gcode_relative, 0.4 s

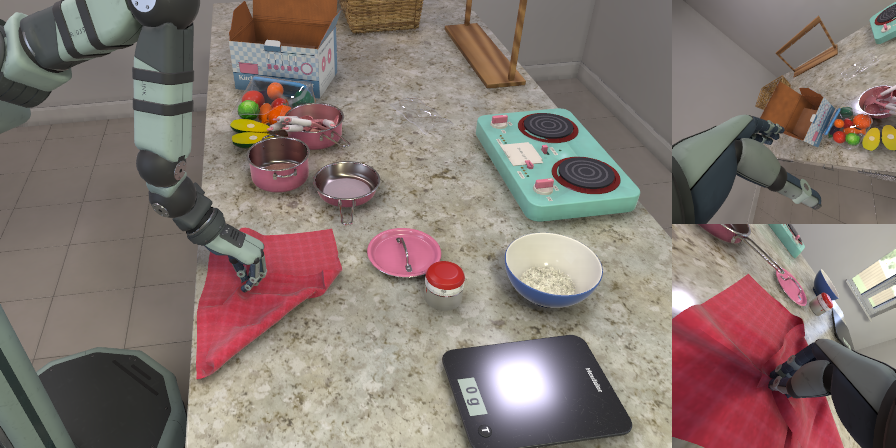R 185 -541 17, -1 2 -100, 51 -86 -2, 0, tips 12 34 105, 18 43 106, 4 43 105, -11 38 103. L 473 -76 445, 0 0 -100, -100 0 0, 81, tips 13 10 103, 18 -89 104, 3 -89 105, -11 -90 102. Camera -316 -1137 741, 61 49 -63, 61 -79 -3

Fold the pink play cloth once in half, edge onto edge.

T1 G91 G1 X0.1 Y-4.4 Z24.4 A0.4 B0.3 C0.0 S0.0
T2 G91 G1 X0.1 Y0.1 Z0.0
